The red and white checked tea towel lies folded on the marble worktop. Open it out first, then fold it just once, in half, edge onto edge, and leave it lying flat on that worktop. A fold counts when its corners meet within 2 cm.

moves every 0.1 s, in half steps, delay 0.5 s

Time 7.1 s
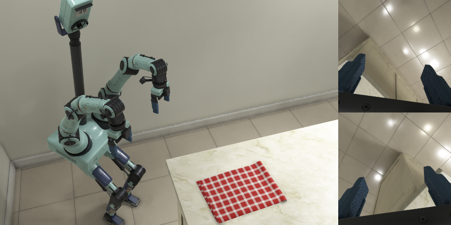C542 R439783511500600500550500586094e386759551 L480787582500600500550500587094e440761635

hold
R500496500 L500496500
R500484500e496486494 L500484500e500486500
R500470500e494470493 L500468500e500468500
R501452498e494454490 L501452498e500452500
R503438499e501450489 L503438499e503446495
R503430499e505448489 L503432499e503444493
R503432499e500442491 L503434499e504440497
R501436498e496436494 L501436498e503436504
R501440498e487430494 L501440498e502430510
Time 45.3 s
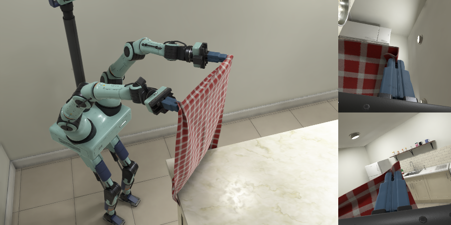C542 R503688467564471429430517431003e404732541 L551698549592493462494400503002e450731623

R518540484504502502500e510514487 L522542491503498504500
R540582472506502505500e526528482 L546584478504498506500
R560622462508502506500 L565622467504498506500
R567634457508502506500 L571634463504498506500
R564636458506502505500 L568636464
R561636460505500504500 L565636467
R557638463505500504500 L562638467499498497500
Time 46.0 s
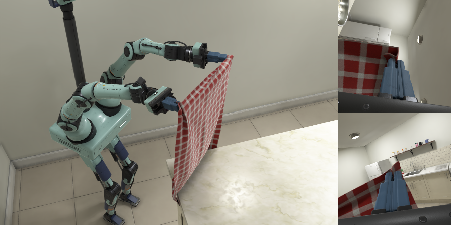C542 R503689466564471429430517431003e404732541 L551699549592493462494400503002e450731623

R557640465506500505500 L561640469
R551642467510502507500 L556644471497498496500e540572463
R545642470511502510500 L550644475497500496500
R536644475513502510500 L541646480499500497500
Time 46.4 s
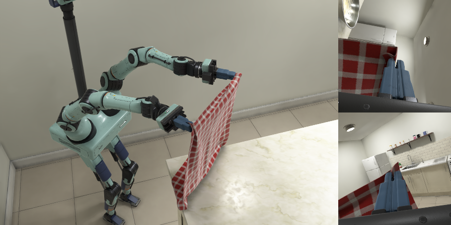C542 R514709460564476427429517432003e411740537 L562719543592497462498400501002e455737617

R530644479514502513500 L535644483501500503500
R521644483517502515500 L527642486505500509500
R512642488520500518500 L519638493507498519500
R497634496528500524500 L508626502512498530500
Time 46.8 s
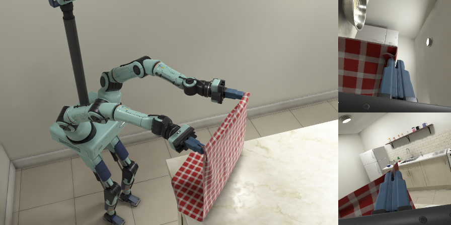C542 R523731455565481427429517432003e420751534 L571741538593496462496400501002e461748610

R480622504536502532500e483484490 L493610510517498544500e507506508
R464604516542502538500 L478590518520498551500e507484523
R451590523544502539500 L464574525523498555500e508474535
R442580530546502539500 L454566531525498559500e511474538
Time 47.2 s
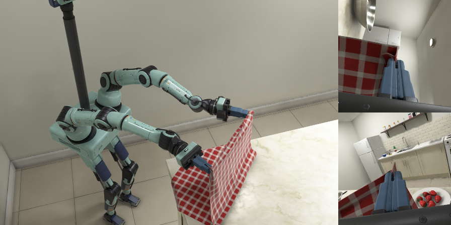C542 R529754452566491425427517434003e425760532 L577764534592497462497400501002e467759606

R435576533546502539500 L446560534526500561500e513482537
R446558530537500533500 L451548528520502551500
R465536519 L466530519513502533500
hold
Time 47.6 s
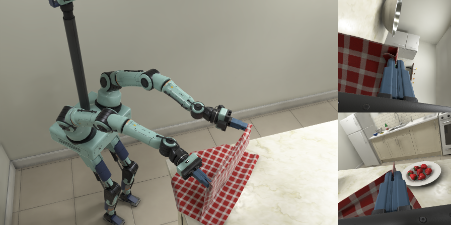C542 R528775452565514426424517437003e423759531 L577782534591518463517402493002e468762606

hold
L501502503
hold
hold
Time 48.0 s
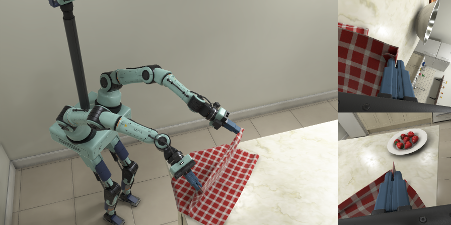C542 R519787457559544433421516441003e416753528 L569792539580550468546413482002e470758612

hold
hold
hold
hold
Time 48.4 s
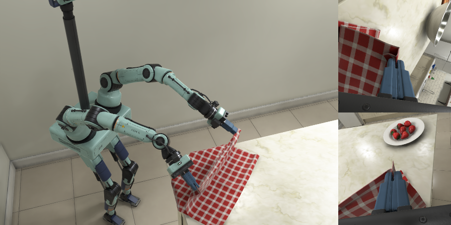C542 R517789458558550435421515441003e415752527 L567793540577556468551417479002e470757613

hold
hold
hold
hold
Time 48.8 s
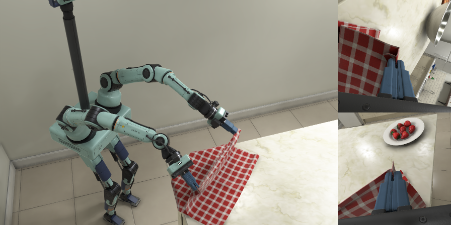C542 R517789458558550435421515441003e415752527 L567793540577556468552417479002e470758613

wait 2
R509446491487502490500 L510456498495498487500
R520394485474502476500 L517408493490498471500
R526346482463502467500 L520366490484500459500
R526332483458500462500 L519352493483500456500
R520326485456500461500 L513346495483500456500
R511324490454500461500 L507342499483498456500
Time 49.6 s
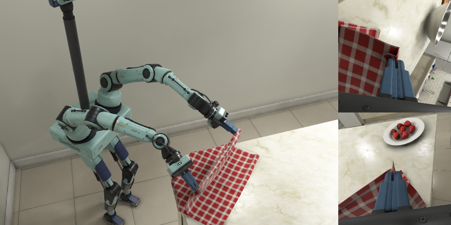C542 R517789458558550435421515441003e415752527 L567793540577556468551417479002e470758613

R499324497454502461500 L497336505484498459500
R487324505456502461500 L488334512486498464500
R473328514464500468500 L474336521490498471500
R459334520474500475500 L463342527492498479500
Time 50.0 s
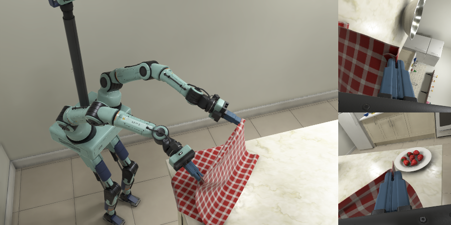C542 R521766456564526428423517438003e416750531 L570773538586536464533407486002e467753612

R444344529486500487500 L449350533
R433354534497502496500e445442518 L439358540
R426364540505502504500e436440518 L429368546500498500500
R420376542509502509500 L424378548502498505500
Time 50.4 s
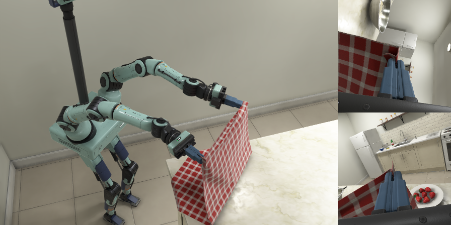C542 R521738456566494425427517434003e417747535 L569747538591513462513401495002e462747612

R418390543511500510500 L423392550503498508500
R420404542511500510500 L424406548505498509500
R420418542511500510500 L424420548505500509500
R420424542513502510500 L424426548504500511500
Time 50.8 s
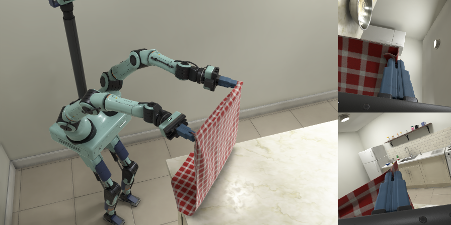C542 R513714461566484426428517433003e411739538 L561723543592506462505400498002e457738617

R418428543513502510500 L423430550504498511500
R420434542513502510500 L426434549506498512500
R440452529 L446452534
R466474515505500504500 L470474521
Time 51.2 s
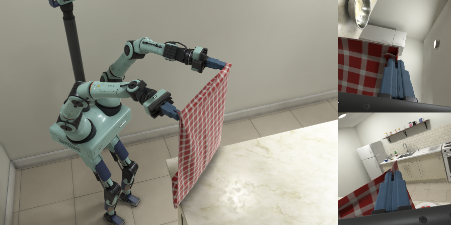C542 R501696468566491426427517433003e400730540 L549706551592510462509400496002e450730625

R488490503
hold
R497498496
hold
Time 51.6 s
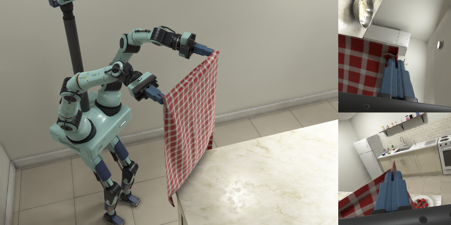C542 R488685475566500425426518435003e391725543 L536695558591516462515401494002e445725631

hold
hold
hold
hold
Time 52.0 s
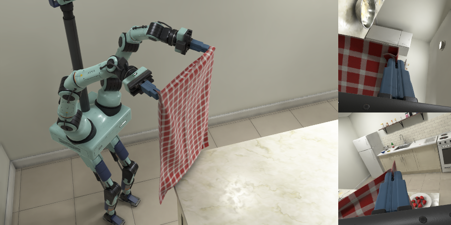C542 R486683476567502426426517435003e389724543 L534693559591518462516402493002e443724632

hold
hold
hold
hold
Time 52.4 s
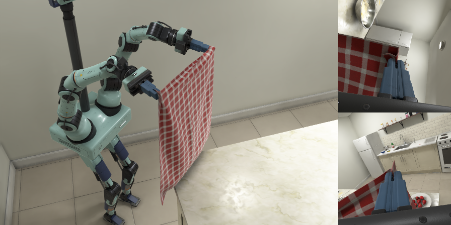C542 R486683476567502426426517435003e389724543 L534693559591517462516402493002e443724632

hold
hold
hold
hold
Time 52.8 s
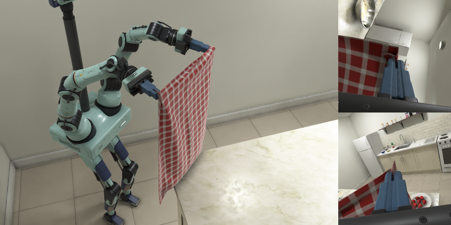C542 R486683476567502426426517435003e389724543 L534693559591517462516402493002e443724632

hold
hold
hold
hold
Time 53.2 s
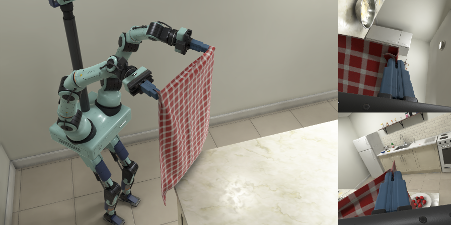C542 R486683476567502426426517435003e389724543 L534693559591517462516402493002e443724632

hold
hold
hold
hold
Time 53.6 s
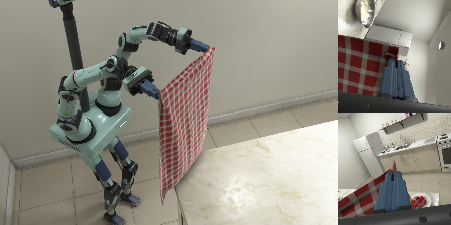C542 R486683476567502426426517435003e389724543 L534693559591517462516402493002e443724632

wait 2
R485496504504502502500 L490496511501498503500
R472492511505502504500 L478492518502498505500
R461488517508502506500 L466488524504498506500
R457486520507502508500 L463488527504498506500
R457486520507502508500 L463490527504498506500
R458488518507502508500 L464490525503498508500
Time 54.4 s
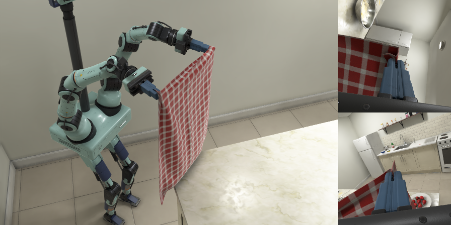C542 R486683476567502426426517435003e389724543 L534693559591517462516402493002e443724632

R458486518508502506500 L464490525503498508500
R458488518508502506500 L466490526503498508500
R469490514 L475492519
L487496514
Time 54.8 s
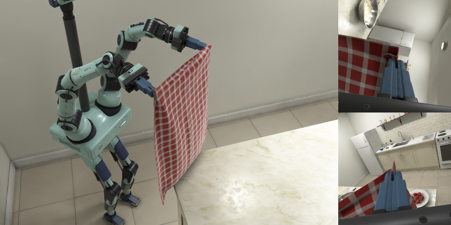C542 R481682479566506425426517435003e386723544 L529691562590520462519402492002e441722634

hold
R497498496502500501500
hold
hold
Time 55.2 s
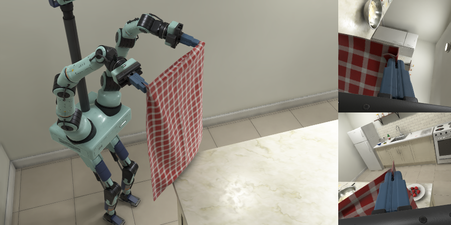C542 R475680482566512426425517436003e383721545 L523690565589525463523403491002e439721638

R495500496500502500500
hold
hold
hold
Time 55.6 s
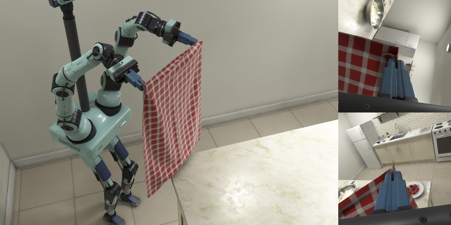C542 R473679484566514426425517436003e382721546 L521689567589526463524403491002e438720639

hold
hold
hold
hold
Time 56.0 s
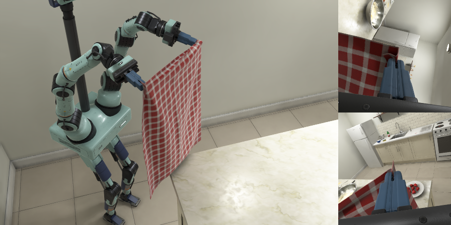C542 R473679484566514426425517436003e382721546 L521689567589526463524403491002e438720639

hold
hold
hold
hold
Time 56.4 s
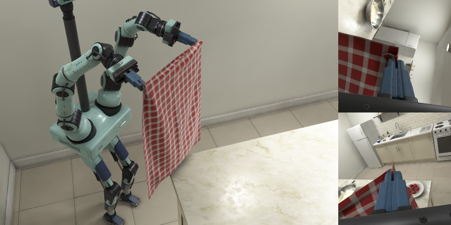C542 R473679484566514426425517436003e382721546 L521689567589526463524403491002e438720639

hold
R512502488495502496500 L518502495500498496500
R530504479493502492500 L534504485499498493500
R543508470489502490500 L548508478498498490500
R549508468487502490500 L554510475496498489500
